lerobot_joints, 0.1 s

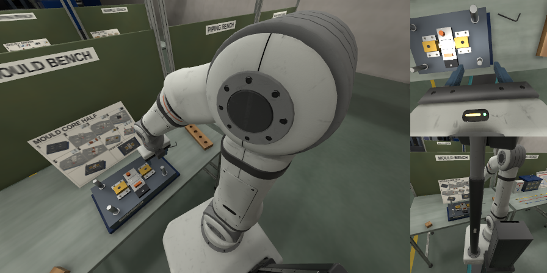R joints -22 -5 138 -3 31 8, 397 130 213, 26 8 -96, 28 -96 0, 70. Torso joints 533. Base. Head -29 47. Camera -7 112 714, 60 -33 -73, -48 -88 0
{"j1.pos": -21.9, "j2.pos": -4.5, "j3.pos": 137.9, "j4.pos": -2.6, "j5.pos": 31.2, "j6.pos": 8.0, "grip.pos": 64, "t1.pos": 532.7, "forward.pos": 0.0, "left.pos": 0.0, "turn_left.pos": 0.0, "pan.pos": -28.7, "tilt.pos": 46.9}

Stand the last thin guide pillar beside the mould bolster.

{"done": true}
